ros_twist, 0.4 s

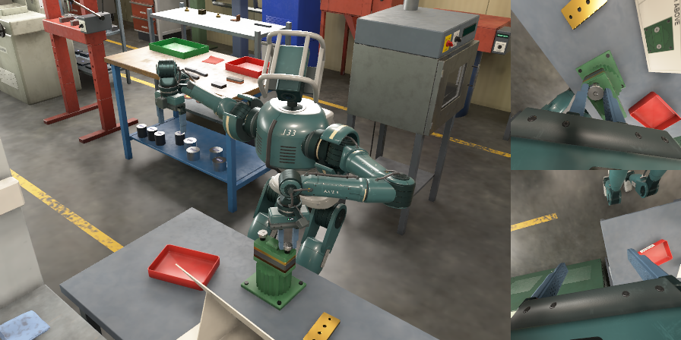R 308 -330 1165, 0 0 -100, 0 100 0, 110. L 408 282 998, 0 1 -100, 76 -66 -1, 28. Base. Camera 1287 913 1867, -66 -57 -50, -65 76 0

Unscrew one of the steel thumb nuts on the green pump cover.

right_twist: {linear: {x: 0.000, y: 0.000, z: 0.000}, angular: {x: 0.00, y: 0.00, z: 0.00}}
right_gripper: {position: 0.110}
left_twist: {linear: {x: 0.000, y: 0.000, z: 0.003}, angular: {x: 0.00, y: -0.01, z: 2.24}}
left_gripper: {position: 0.000}
cmd_vel: {linear: {x: 0.000, y: 0.000}, angular: {z: 0.000}}
